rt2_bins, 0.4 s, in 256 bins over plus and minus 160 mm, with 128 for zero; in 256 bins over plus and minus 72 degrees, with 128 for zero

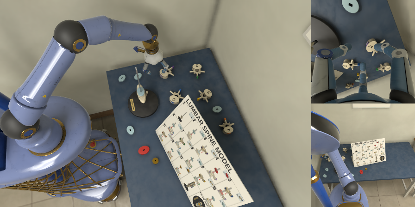R 584 253 103, 9 -1 -100, 93 35 8, 62, tips 0 -39 146, 34 19 146, -34 20 147. Base. Camera 457 -347 1001, 8 41 -91, 97 -25 -3

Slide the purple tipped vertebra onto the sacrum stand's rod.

0 155 131 98 128 136 136 142 128 128 128 128 128 128 128 128 128 128 128 128
